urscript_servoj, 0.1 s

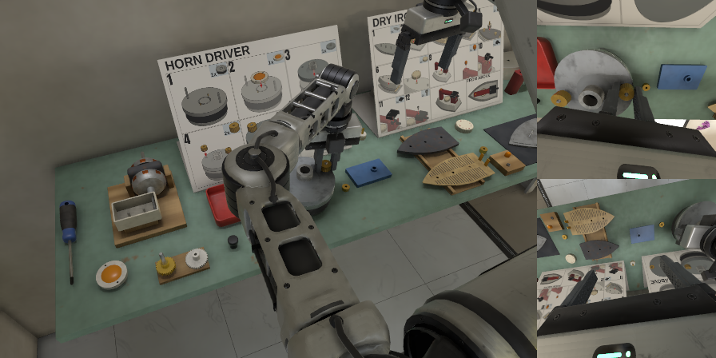R joints 96 37 -70 78 -90 114 -138, 506 -229 271, 0 0 -100, 0 100 0, 110. L joints 85 -1 -91 57 86 -87 -138, 515 -40 79, 0 0 -100, -28 -96 0, 24. Torso joints 378. Base. Camera 37 322 677, 61 -28 -74, -43 -90 -1
servoj([1.6693, 0.6536, -1.2192, 1.3661, -1.5759, 1.9891, -2.4159]) # right
rq_move(0) # right
servoj([1.4808, -0.0227, -1.5801, 0.9936, 1.4973, -1.5107, -2.4069]) # left
rq_move(200) # left
set_torso([0.378])
set_base([0.000, 0.000, 0.0000])

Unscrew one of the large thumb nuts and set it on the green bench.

servoj([1.6703, 0.6526, -1.2191, 1.3647, -1.5758, 1.9899, -2.4162]) # right
servoj([1.4863, -0.0238, -1.5887, 0.9901, 1.5090, -1.5074, -1.8844]) # left
rq_move(227) # left
set_base([0.000, 0.000, -0.0001])
